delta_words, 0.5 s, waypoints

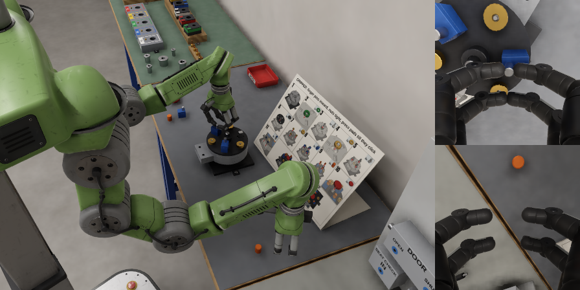R 172 913 568, 0 100 0, 16 0 99, 29, tips 18 -23 130, 18 23 131, -18 23 131, -18 -22 130. L 8 897 1018, 2 100 -1, -75 2 66, 7, tips 18 12 131, 18 -10 132, -18 -7 130, -18 7 130. Base. Camera 1012, 0 70 72, 100 1 0

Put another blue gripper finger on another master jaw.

R right 0 close 1t500500500i500500500m500500499r500500500 L down 1 open 16t500507499i500491499m500490500r500511500 B500500500
